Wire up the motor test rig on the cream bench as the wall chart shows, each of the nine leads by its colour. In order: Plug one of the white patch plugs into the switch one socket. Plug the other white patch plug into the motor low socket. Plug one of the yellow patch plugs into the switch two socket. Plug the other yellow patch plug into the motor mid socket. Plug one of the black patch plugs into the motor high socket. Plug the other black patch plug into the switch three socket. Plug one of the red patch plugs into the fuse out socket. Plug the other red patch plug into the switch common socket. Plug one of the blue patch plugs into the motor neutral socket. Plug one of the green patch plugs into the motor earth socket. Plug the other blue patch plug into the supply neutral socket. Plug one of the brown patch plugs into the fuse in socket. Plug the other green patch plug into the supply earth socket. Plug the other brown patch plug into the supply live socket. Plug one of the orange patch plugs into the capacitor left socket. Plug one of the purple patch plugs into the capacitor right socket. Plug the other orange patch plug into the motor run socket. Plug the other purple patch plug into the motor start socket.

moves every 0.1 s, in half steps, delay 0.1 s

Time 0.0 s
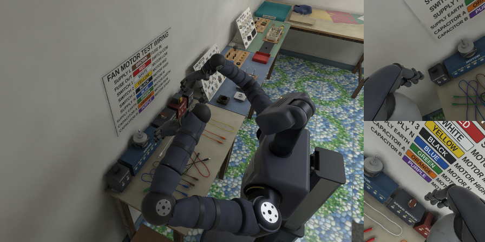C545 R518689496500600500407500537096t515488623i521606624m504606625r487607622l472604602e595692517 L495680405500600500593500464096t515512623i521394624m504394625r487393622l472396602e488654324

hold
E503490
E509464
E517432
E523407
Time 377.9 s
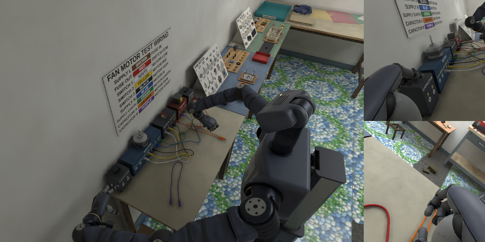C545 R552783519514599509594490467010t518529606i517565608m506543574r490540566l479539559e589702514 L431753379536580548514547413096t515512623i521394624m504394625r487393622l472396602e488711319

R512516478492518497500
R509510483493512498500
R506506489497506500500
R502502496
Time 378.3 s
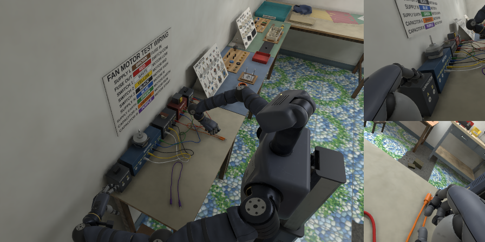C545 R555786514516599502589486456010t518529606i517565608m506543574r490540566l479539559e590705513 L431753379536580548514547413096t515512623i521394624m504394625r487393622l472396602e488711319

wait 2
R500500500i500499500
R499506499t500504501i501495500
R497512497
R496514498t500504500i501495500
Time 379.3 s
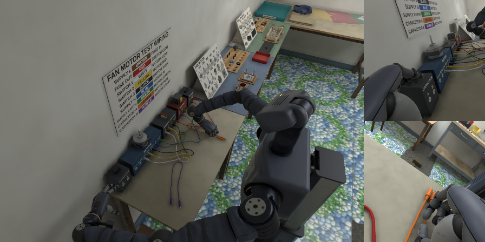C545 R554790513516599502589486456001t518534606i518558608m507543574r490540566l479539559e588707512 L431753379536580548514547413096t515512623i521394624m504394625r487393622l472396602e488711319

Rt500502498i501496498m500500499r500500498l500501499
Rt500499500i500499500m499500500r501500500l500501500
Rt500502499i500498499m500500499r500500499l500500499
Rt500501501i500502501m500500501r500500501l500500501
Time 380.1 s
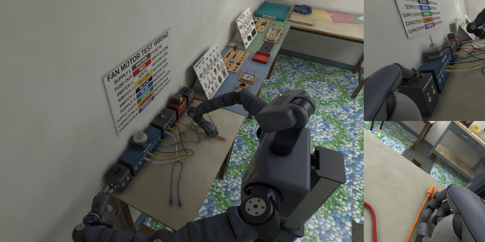C545 R553791513516599502589486456000t518536606i519557608m506543574r490540566l479539559e587708512 L431753379536580548514547413096t515512623i521394624m504394625r487393622l472396602e488711319

R501506499
R500500500
hold
hold
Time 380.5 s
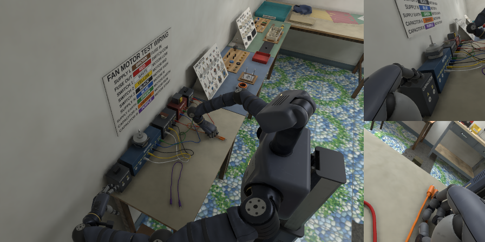C545 R553791513516599502589487456000t518537606i519557608m506543574r490540566l479539559e587708512 L431753379536580548514547413096t515512623i521394624m504394625r487393622l472396602e488711319

hold
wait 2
R496500487t500499500
R492500474
R488500470
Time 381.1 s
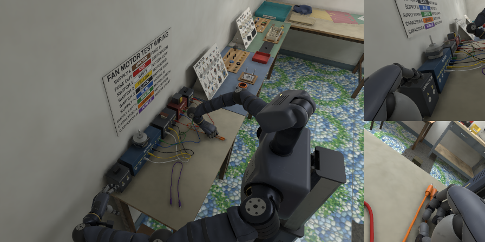C545 R553792511516599502589487456000t518536606i519557608m506543574r490540566l479539559e587708512 L431753379536580548514547413096t515512623i521394624m504394625r487393622l472396602e488711319

R486500471
R486500471t499500501
R486500471
R486500471
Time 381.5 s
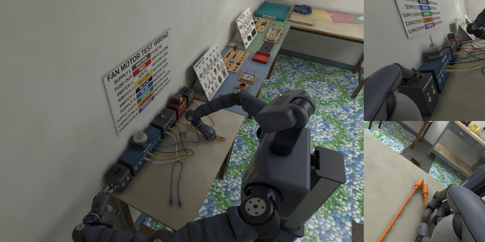C545 R550791505516599502589487456000t518536607i519557608m506543574r490540566l479539559e585709511 L431753379536580548514547413096t515512623i521394624m504394625r487393622l472396602e488711319

R488500473
R489500474
R489500474
R488500473t499500500
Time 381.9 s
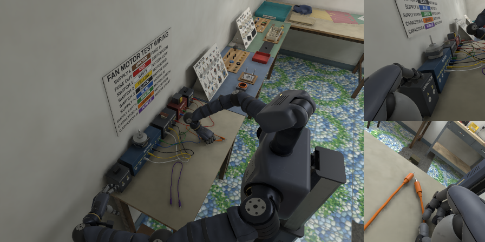C545 R547791499516599502589487456000t517536607i519557608m506543574r490540566l479539559e583710510 L431753379536580548514547413096t515512623i521394624m504394625r487393622l472396602e488711319

R489500474
R495500483
Rt500500499
R500500500
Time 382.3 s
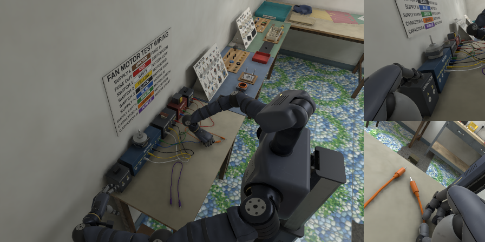C545 R546791495516599502589487456000t517536607i519557608m506543574r490540566l479539559e581711509 L431753379536580548514547413096t515512623i521394624m504394625r487393622l472396602e488711319

hold
hold
Rt501500500
hold
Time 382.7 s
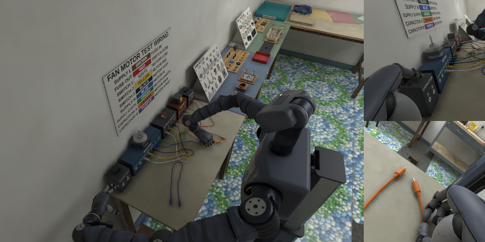C545 R546791495516599502589486456000t517536606i519557608m506543574r490540566l479539559e581711509 L431753379536580548514547413096t515512623i521394624m504394625r487393622l472396602e488711319

hold
hold
hold
hold
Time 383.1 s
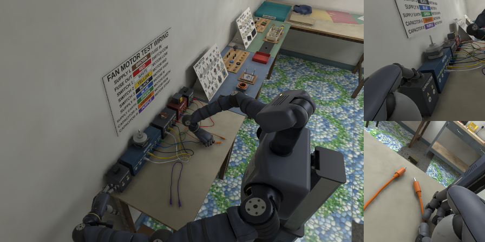C545 R546791495516599502589486456000t518536606i519557608m506543574r490540566l479539559e581711509 L431753379536580548514547413096t515512623i521394624m504394625r487393622l472396602e488711319

R503484500503506500500t500494501i499507500
R506470500508510500500t499491502i498509500
R508472500513518499500t500492501
R508482500514524497500i499504500
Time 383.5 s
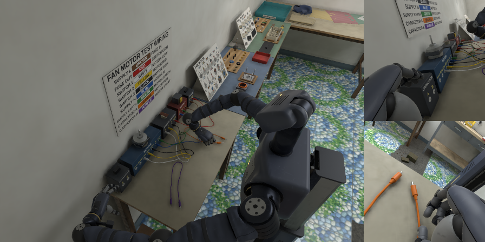C545 R546787495516599505586488450009t517530607i518564608m506543574r490540566l479539559e583709510 L431753379536580548514547413096t515512623i521394624m504394625r487393622l472396602e488711319

R511490500514528497500t500499499
R514496500514528497500
R514498500513528496500
R514496500513528493500
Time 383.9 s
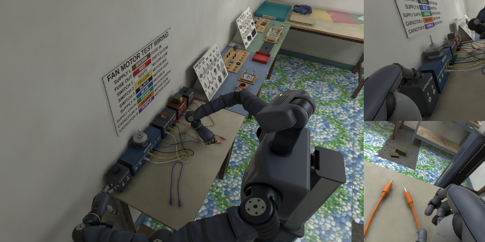C545 R549786495520597512574493433012t517528607i517567608m506543574r490540566l479539559e587707512 L431753379536580548514547413096t515512623i521394624m504394625r487393622l472396602e488711319

R514498500510528493500
R514500500510530493500
R514500500510530493500
R514498500509530495500
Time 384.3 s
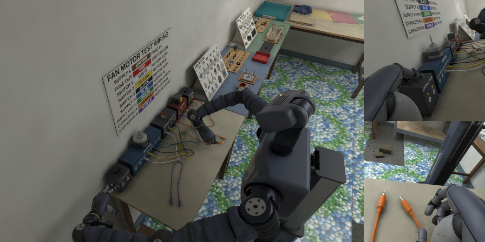C545 R552785496528595515556496417012t517528607i517567608m506543574r490540566l479539559e590707513 L431753379536580548514547413096t515512623i521394624m504394625r487393622l472396602e488711319

R516498499507530493500
R517500500506530492500
R516500499504530493500
R514500500503530494500
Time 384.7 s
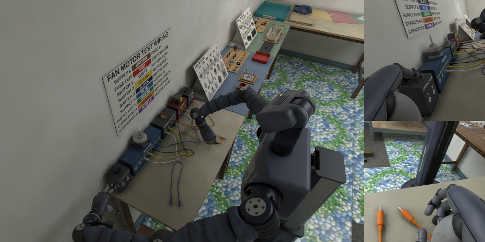C545 R556785495536592513536499407012t517528607i517567608m506543574r490540566l479539559e594706514 L431753379536580548514547413096t515512623i521394624m504394625r487393622l472396602e488711319

R514500500503526494500
R511500500502522496500
R508500500501516499500
R504500499501510499500
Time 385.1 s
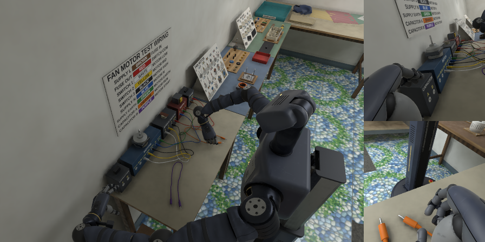C545 R559785495542591507518499402012t517528607i517567608m506543574r490540566l479539559e599705514 L431753379536580548514547413096t515512623i521394624m504394625r487393622l472396602e488711319

R503500500500506500500
hold
R500500500500500500500
hold
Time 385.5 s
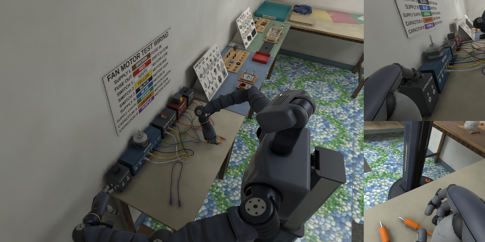C545 R559785495542591506514500401012t517528607i517567608m506543574r490540566l479539559e600705515 L431753379536580548514547413096t515512623i521394624m504394625r487393622l472396602e488711319

R501500499
R506506500500502500500
R511512503500506500500
R514516503500508500500
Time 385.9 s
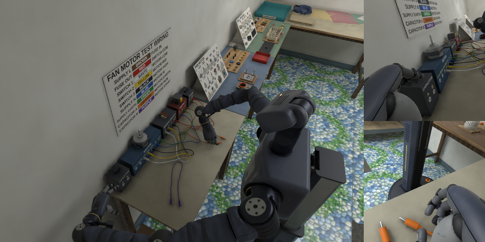C545 R560786495542590505513500401012t517528607i517567608m506543574r490540566l479539559e600705515 L431753379536580548514547413096t515512623i521394624m504394625r487393622l472396602e488711319

R513518502500508500500
R511516500500508500500
R510514502500506500500
R507508502500504500500
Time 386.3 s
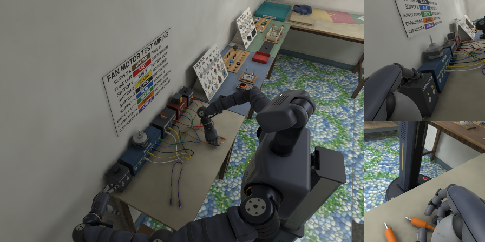C545 R563789496543590503507500400012t517528607i517567608m506543574r490540566l479539559e602706515 L431753379536580548514547413096t515512623i521394624m504394625r487393622l472396602e488711319

hold
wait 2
R501502499
R501504499
R500506500
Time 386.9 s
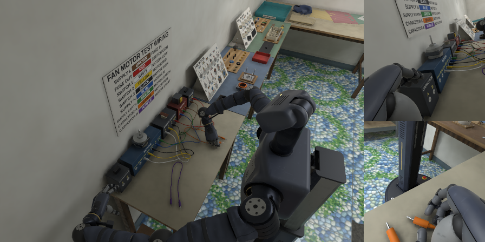C545 R564790496543590502506500400012t517528607i517567608m506543574r490540566l479539559e603706515 L431753379536580548514547413096t515512623i521394624m504394625r487393622l472396602e488711319

R500506500
R500506500
R500504500
R499504499
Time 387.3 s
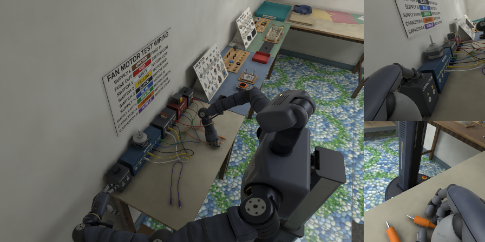C545 R564792496543590502506500400012t517528607i517567608m506543574r490540566l479539559e603706514 L431753379536580548514547413096t515512623i521394624m504394625r487393622l472396602e488711319

R500506500
R500506500
R501500499
Rt499499500
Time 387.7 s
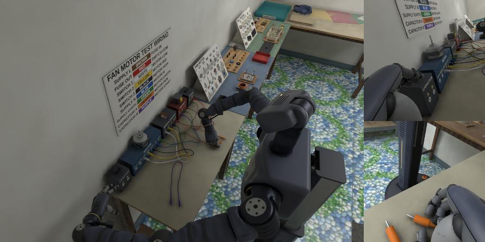C545 R563792496543590502506500400012t518528606i517567608m506543574r490540566l479539559e602707514 L431753379536580548514547413096t515512623i521394624m504394625r487393622l472396602e488711319

R500500500
hold
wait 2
Rt501505500i501495500
hold
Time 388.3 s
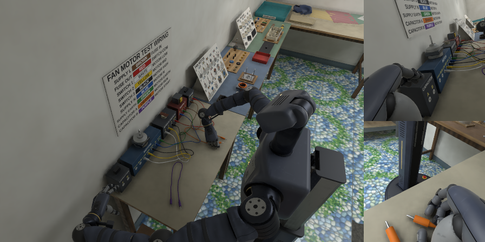C545 R564792496543590502506500400013t517527606i517567608m506543574r490540566l479539559e602707514 L431753379536580548514547413096t515512623i521394624m504394625r487393622l472396602e488711319

Ri500495500
R501502499t500502500i500495500
Ri501495500
Rt500502500i501495500
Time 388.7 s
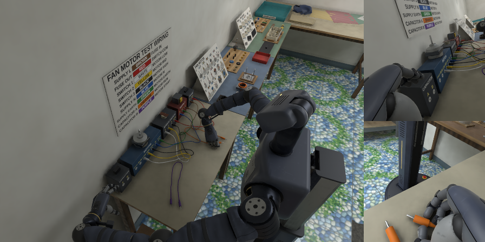C545 R564792495543590502506500400005t518532606i518561608m506543574r490540566l479539559e602707514 L431753379536580548514547413096t515512623i521394624m504394625r487393622l472396602e488711319

R501502501t500503500i501495500
Rt500504500i499500500
Rt500501499i500498499
Rt500502498i500497497m500500497r500500497l500500497
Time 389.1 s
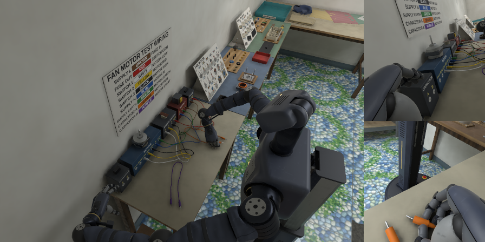C545 R564792495543590502506500400001t518534606i519557608m506543574r490540566l479539559e602707514 L431753379536580548514547413096t515512623i521394624m504394625r487393622l472396602e488711319

Ri501496498l501500497
R500502500m500500497r500500497
Rt500501500i501498500m500500497r500500497l501501498
Rm500500497
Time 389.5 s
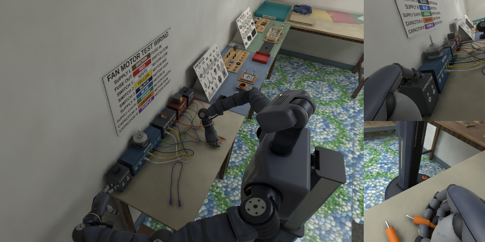C545 R564792495543590502506500400001t518534605i519557607m506543571r490540563l479539557e602707514 L431753379536580548514547413096t515512623i521394624m504394625r487393622l472396602e488711319

Ri500497499m500500497r500501498l500501498
Rt500502499r500501498
Ri500496498m500501498r500501498l500500498
Rt500504498i501495498m500500497r500501498l500500498
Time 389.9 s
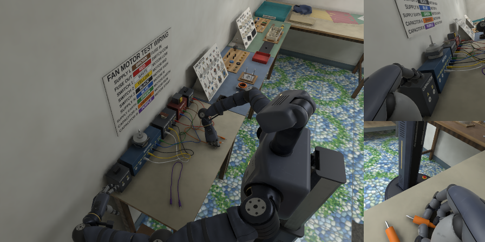C545 R564792495543590502506500400001t518534606i519557608m506543568r490541561l479541555e602707514 L431753379536580548514547413096t515512623i521394624m504394625r487393622l472396602e488711319

Rm500500497r500501497
R501498501t500505498i501494498m500500497l500501498
R501490501m500501498
R500484500t500504499i501495498r499501498
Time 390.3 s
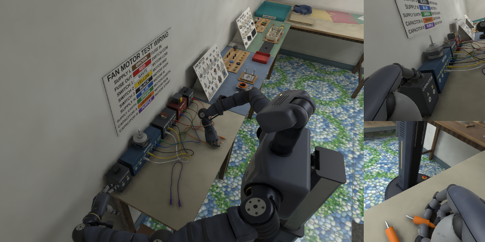C545 R564792495543590502506500400000t518534606i519556608m507544564r490542558l479541552e603707514 L431753379536580548514547413096t515512623i521394624m504394625r487393622l472396602e488711319

R500482500t500502499i500497498r499501499
R501486499t500501499m500500502r500500501l500499501
Rm500500503r500499502l500499502
R500498500r500499503
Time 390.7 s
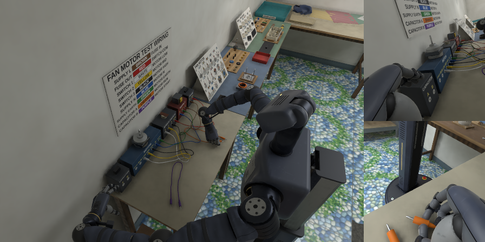C545 R564789495543590502506500400001t518534606i518556608m507545564r490542557l478541551e604705515 L431753379536580548514547413096t515512623i521394624m504394625r487393622l472396602e488711319

Rm500500502l501500502
hold
hold
R497496500500492500500
R492488500500484500500
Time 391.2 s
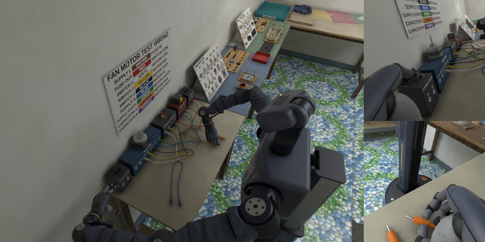C545 R564789495543590502506500400001t518534606i518556608m507544567r490541560l479541554e604705515 L431753379536580548514547413096t515512623i521394624m504394625r487393622l472396602e488711319

R487482498500476500500
R486478500500468500500
R484476498500464500500
R483476497500464500500
